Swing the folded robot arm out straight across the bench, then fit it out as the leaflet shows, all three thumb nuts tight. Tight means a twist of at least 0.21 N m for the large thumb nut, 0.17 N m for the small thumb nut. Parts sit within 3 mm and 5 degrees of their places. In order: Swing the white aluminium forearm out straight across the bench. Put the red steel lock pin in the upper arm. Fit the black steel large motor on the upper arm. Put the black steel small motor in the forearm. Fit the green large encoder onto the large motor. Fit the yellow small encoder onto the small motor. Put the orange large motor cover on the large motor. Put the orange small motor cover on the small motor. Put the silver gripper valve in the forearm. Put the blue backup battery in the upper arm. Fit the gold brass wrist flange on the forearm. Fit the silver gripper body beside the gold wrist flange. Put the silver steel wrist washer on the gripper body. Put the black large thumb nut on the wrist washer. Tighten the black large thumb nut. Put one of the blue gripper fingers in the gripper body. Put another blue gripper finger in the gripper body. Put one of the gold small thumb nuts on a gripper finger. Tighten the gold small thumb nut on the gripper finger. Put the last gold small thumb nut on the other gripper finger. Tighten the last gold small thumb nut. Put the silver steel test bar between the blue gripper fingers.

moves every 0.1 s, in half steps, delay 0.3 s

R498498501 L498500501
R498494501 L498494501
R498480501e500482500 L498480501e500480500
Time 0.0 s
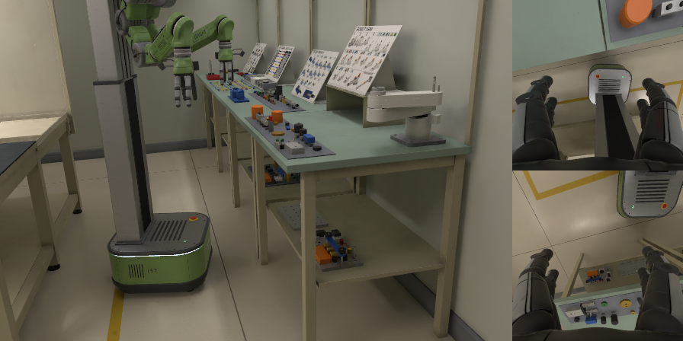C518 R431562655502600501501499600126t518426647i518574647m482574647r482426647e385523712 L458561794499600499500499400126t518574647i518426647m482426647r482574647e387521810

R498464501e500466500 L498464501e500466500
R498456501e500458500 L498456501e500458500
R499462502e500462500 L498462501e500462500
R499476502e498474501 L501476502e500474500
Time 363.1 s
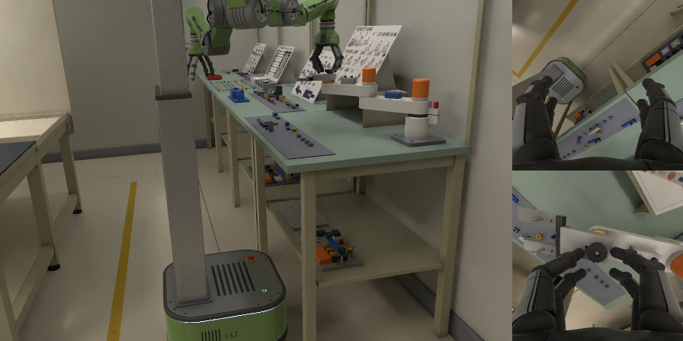C518 R562545701500600498588499453036t518474647i518526646m482526647r482474647e515491642 L427552773502600500551499586126t518574647i518426647m482426647r482574647e454515707

Rt500501500i500496501
Ri500496501
Rt500505499i500495499m500495498r500506498
Rt500514495i500484493m500483493r500517493
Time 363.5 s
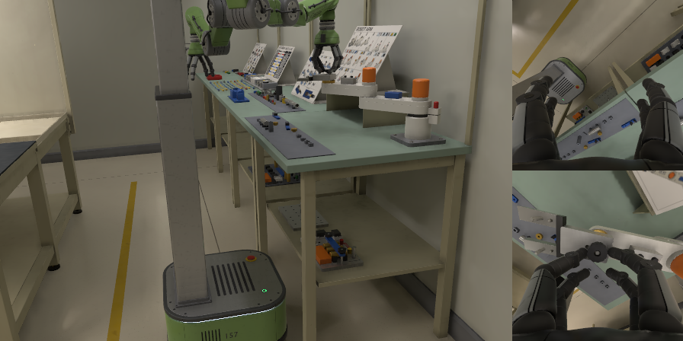C518 R562545701500600498588499453028t518479647i518523647m482519647r482481647e515491642 L427552773502600500551499586126t518574647i518426647m482426647r482574647e454515707

R498500499500502500500t500522491i500474487m500473487r500527487
R496500499500516500500i500474488r500522489
R494498500502536499500t500519492i500476490m500487494r500512494
R491498505502562499500t500516494i500479492m500491496r500509496
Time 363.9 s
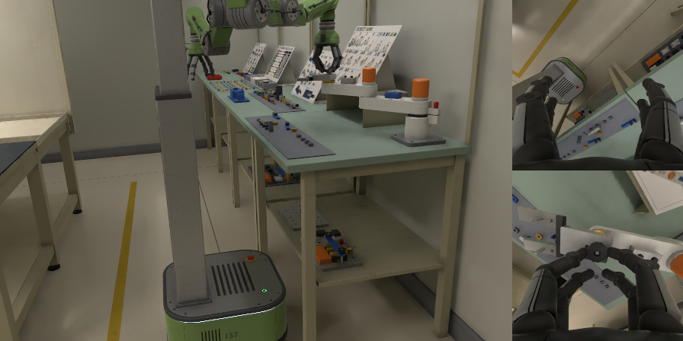C518 R562545701499600498588499453024t518480646i518520646m482506642r482494642e515491642 L427552773502600500551499586126t518574647i518426647m482426647r482574647e454515707

R490498507500586500500t500515495i500481493m500493497r500507497
R491498511500604500500t500513496i500483494m500494498r500506498e499498511 Le501502502
R493498512500614500500t500512496i500484495m500496499r500504499
R496498514500618500500t500511496i500486495m500497499r500503499
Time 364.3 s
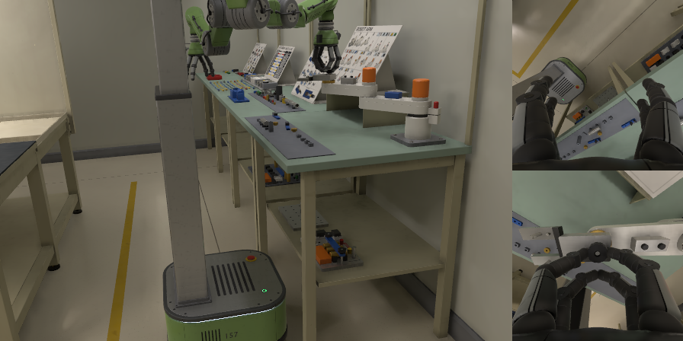C518 R560545702499600498561500420024t518480646i518520646m482506642r482494642e515493643 L427552773502600500551499586126t518574647i518426647m482426647r482574647e454515707

R500498515500620500500t501510497i500489497m500499500r500501500
R504498515500620500500t501508498i500491498m500501501r500499501
R508498512500620500500t501507498i500493498m500503501r500497501
R511498509499620498500t500505498i500493498m500504501r500496501
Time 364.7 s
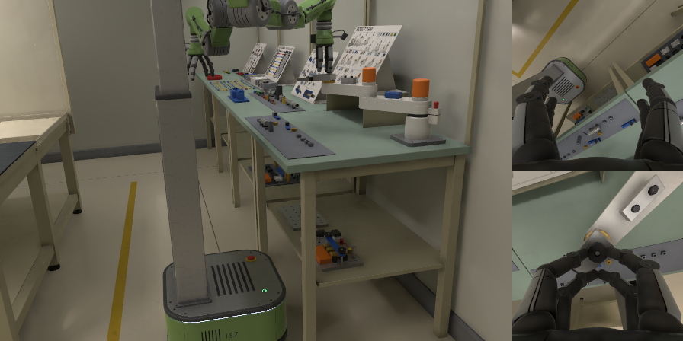C518 R558545707498600500480499402024t518480647i518520646m482506643r482494643e515494646 L427552773502600500551499586126t518574647i518426647m482426647r482574647e454515707

R512500507500620500500t500504498i500495498m500505501r500495501
R514500504500620500500t500504499i500496499m500505502r500495502
R515498502500620500500t500505499i500494499m500501501r500499501
R516498498500620500500t500509498i500490497m500496499r500504499
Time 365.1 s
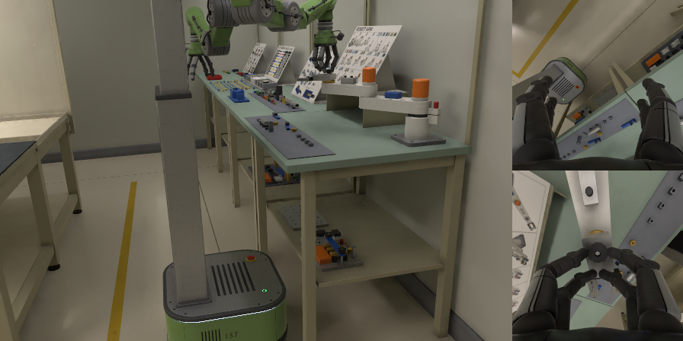C518 R561545712498600501412499453025t518480647i518521647m482510644r482490644e518495649 L427552773502600500551499586126t518574647i518426647m482426647r482574647e454515707

R515498494500620500500t500511496i500486495m500491496r500509496
R514498490499622498500t500509497i500488496m500494498r500506498
R511498487499622498500t500507498i500491497m500500499r500500499
R508498483502620499500t501505498i500494498m500504502r500496502
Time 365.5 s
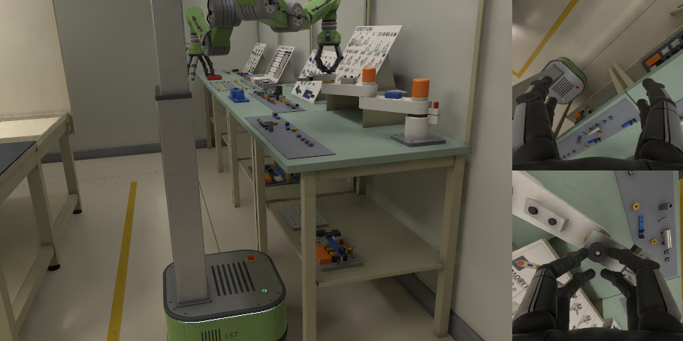C518 R566545713499600502407499538025t518480647i518521647m482509644r482491644e520496651 L427552773502600500551499586126t518574647i518426647m482426647r482574647e454515707

R505498482502618499500t501504499i500496499m500505502r500495502
R502498479500620500500i499497499m500505502r500495502
R498498480500620500500
R493498481500620500500i499496499
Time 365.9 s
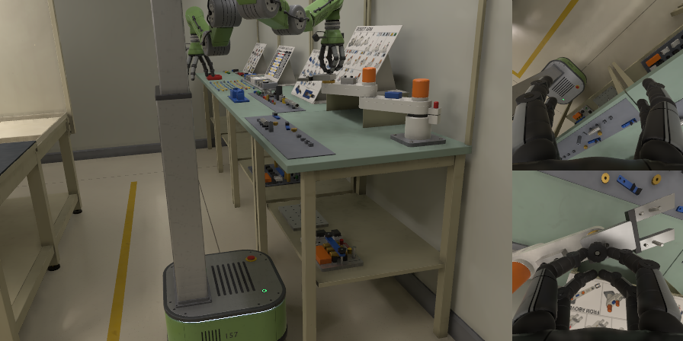C518 R570545709502600501471499596025t518480647i518521646m482510644r482490644e521499649 L427552773502600500551499586126t518574647i518426647m482426647r482574647e454515707

R489498482500620500500i500495498
R487498485500618500500t500506498i500494498m500499499r500501499
R485498485500616500500i500493498m500498499r500502499
R487498489500598500500
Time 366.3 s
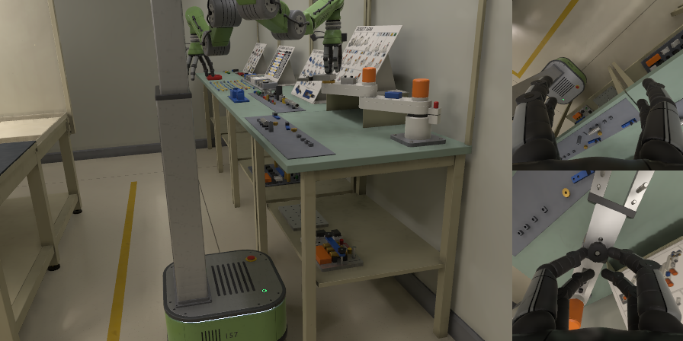C518 R570545704502600499555499584026t519480647i518521646m482513645r482487645e521503647 L427552773502600500551499586126t518574647i518426647m482426647r482574647e454515707

R488498493500574500500t500507497i500491497m500497499r500503499
R493498496500540500500t500508497i500490497m500496499r500504499
R497498497500514500500
Ri500489497m500497499r500503499
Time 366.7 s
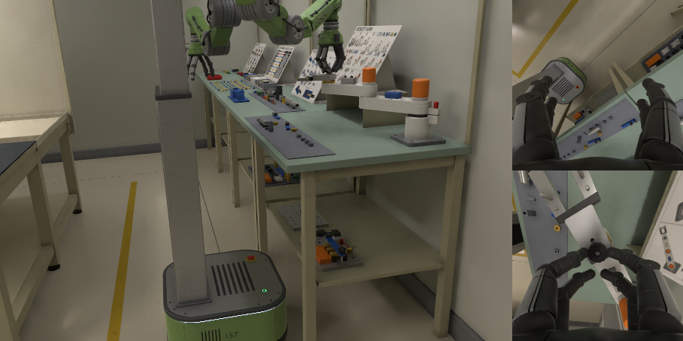C518 R567545701501600498596499527025t518480647i518521646m482511644r482489644e519506645 L427552773502600500551499586126t518574647i518426647m482426647r482574647e454515707

hold
Rt500507498i500491497m500501500r500499500
Rt500506498i500492498m500502501
R499496496i500493498r500498501
Rt500506498m500502501r500498501
R499496496
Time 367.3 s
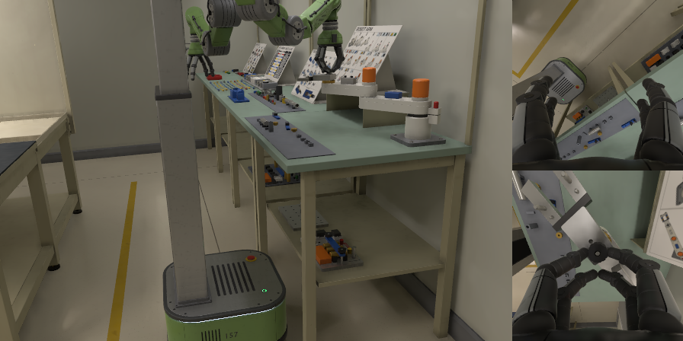C518 R567545701501600498598499521025t518480647i518521646m482509644r482491644e519506645 L427552773502600500551499586126t518574647i518426647m482426647r482574647e454515707

hold
Rt500505498i500493498
hold
Rt500503499i500497499
Rt500501500i500500501
R501496498502486499500t500499500i500501500m500501500r500499500
R504496499502464499500t500499500i500502500m500502500r500498500
R506498500500436500500t500498499i500502499m500503500r500497500
R509500504500406500500t500498499i500503499m500504500r500496500
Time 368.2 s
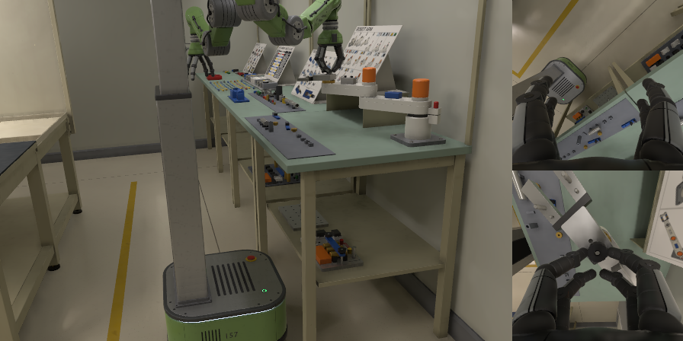C518 R567545701501600498597499525027t518479647i518522647m482510644r482490644e519506645 L427552773502600500551499586126t518574647i518426647m482426647r482574647e454515707

R511500509500390500500t500494500i500506500m500512501r500488501
R510498512500384500500t500496500m500512502r500488502
R506498513500382500500i500503500m500511502r500489502
R502498514500384500500i500499500
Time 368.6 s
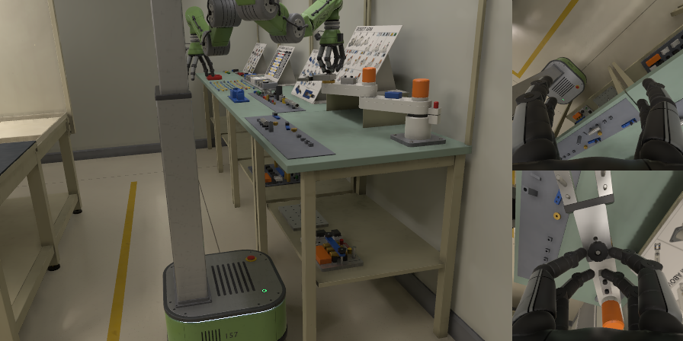C518 R570545703502600499564499577033t518476646i518525646m482515644r482485644e520503646 L427552773502600500551499586126t518574647i518426647m482426647r482574647e454515707

R498498515500384500500
R494498514500384500500r500498500
R489498513502384499500m500501500
R486498510502384499500
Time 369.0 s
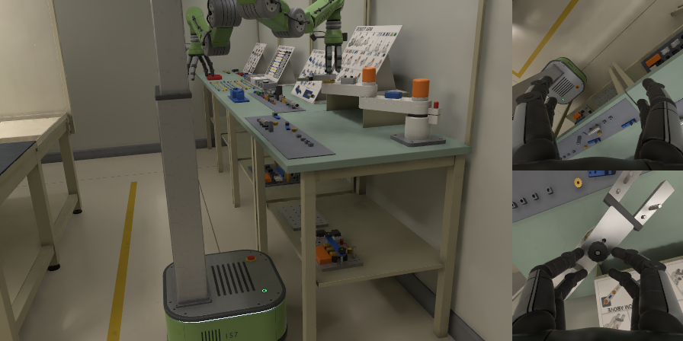C518 R570545708502600501484500599038t518473646i518527646m482525646r482475646e522499649 L427552773502600500551499586126t518574647i518426647m482426647r482574647e454515707

R486498508500382500500
R485498506500382500500
R482498503500384500500
R479498498500384500500
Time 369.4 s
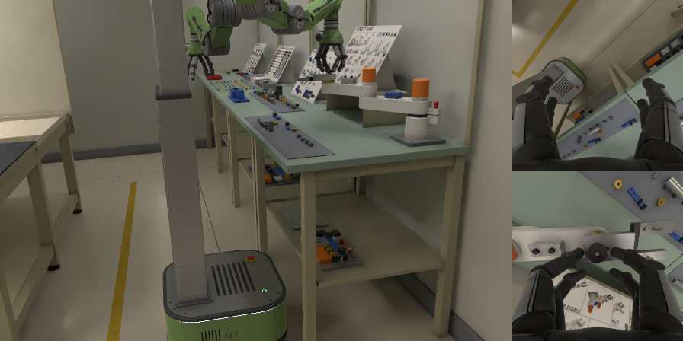C518 R567545712500600502415499552037t518473646i518526646m482526646r482474646e520497650 L427552773502600500551499586126t518574647i518426647m482426647r482574647e454515707

R479498493500384500500
R483498490500384500500
R484498488500384500500
R485498485500384500500
